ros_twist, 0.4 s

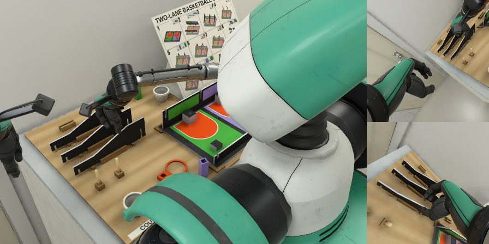R 556 -5 110, 0 -14 -99, 100 0 0, 26, tips 15 26 124, 24 68 126, 6 67 126, -10 40 66, -22 39 60. L 445 280 243, 0 0 -100, -94 34 -1, 24, tips 15 -27 124, 24 -67 125, 6 -66 125, -10 -40 66, -22 -40 59. Base. Camera -110 368 707, 57 -54 -62, -69 -72 0

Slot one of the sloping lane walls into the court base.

right_twist: {linear: {x: 0.001, y: 0.000, z: -0.043}, angular: {x: 0.00, y: 0.00, z: 0.00}}
right_gripper: {position: 0.026}
right_thumb: {thumb_x: 0.000, thumb_y: 0.000, thumb_z: 0.000}
right_index: {index_x: 0.000, index_y: 0.000, index_z: 0.000}
right_middle: {middle_x: 0.000, middle_y: 0.000, middle_z: 0.000}
right_ring: {ring_x: 0.000, ring_y: 0.000, ring_z: 0.000}
right_little: {little_x: 0.000, little_y: 0.000, little_z: 0.000}
left_twist: {linear: {x: 0.000, y: 0.000, z: 0.000}, angular: {x: 0.00, y: 0.00, z: 0.00}}
left_gripper: {position: 0.025}
left_thumb: {thumb_x: 0.000, thumb_y: 0.000, thumb_z: 0.000}
left_index: {index_x: 0.000, index_y: 0.000, index_z: 0.000}
left_middle: {middle_x: 0.000, middle_y: 0.000, middle_z: 0.000}
left_ring: {ring_x: 0.000, ring_y: 0.000, ring_z: 0.000}
left_little: {little_x: 0.000, little_y: 0.000, little_z: 0.000}
cmd_vel: {linear: {x: 0.000, y: 0.000}, angular: {z: 0.000}}
